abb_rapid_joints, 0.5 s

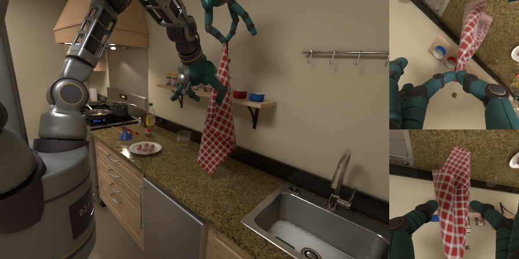R joints -14 26 29 111 -26 20 -96, 603 301 523, 32 62 -71, -89 46 0, 80, tips 0 -56 232, 37 161 210, 0 53 235, -37 164 207. L joints 42 13 65 71 -58 93 7, 678 454 807, 35 36 -86, -94 11 -34, 0, tips 0 18 231, 37 -125 232, 0 -8 234, -37 -124 232. Torso joints 284. Camera 541 -620 669, 2 95 -31, 100 0 7
T_ROB_R: MoveAbsJ [-13.9,25.9,29.5,110.8,-26.0,19.8,-95.7], vmax, fine, tool0;
T_ROB_R: g_MoveTo 79.9;
T_ROB_R: Set_thumb [0.0,-55.6,231.9];
T_ROB_R: Set_index [36.8,160.9,209.7];
T_ROB_R: Set_middle [0.0,52.6,234.7];
T_ROB_R: Set_ring [-36.8,164.4,206.5];
T_ROB_L: MoveAbsJ [41.6,13.4,65.5,70.9,-58.4,92.6,6.9], vmax, fine, tool0;
T_ROB_L: g_MoveTo 0.0;
T_ROB_L: Set_thumb [0.0,18.3,231.0];
T_ROB_L: Set_index [36.8,-124.5,232.1];
T_ROB_L: Set_middle [0.0,-7.7,233.6];
T_ROB_L: Set_ring [-36.8,-124.4,232.2];
Set_torso [283.8];

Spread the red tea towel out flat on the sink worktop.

T_ROB_R: MoveAbsJ [1.2,43.0,46.8,90.6,-19.2,37.0,-127.0], vmax, fine, tool0;
T_ROB_R: g_MoveTo 79.8;
T_ROB_R: Set_thumb [0.0,-55.6,231.8];
T_ROB_R: Set_index [36.9,164.8,206.0];
T_ROB_R: Set_middle [0.0,52.3,234.7];
T_ROB_R: Set_ring [-36.9,163.7,206.9];
T_ROB_L: MoveAbsJ [41.4,13.5,65.4,70.7,-58.4,92.9,6.9], vmax, fine, tool0;
T_ROB_L: Set_thumb [0.0,9.7,227.4];
T_ROB_L: Set_index [36.9,-125.2,231.3];
T_ROB_L: Set_middle [0.0,6.9,226.8];
T_ROB_L: Set_ring [-36.9,-125.0,231.4];
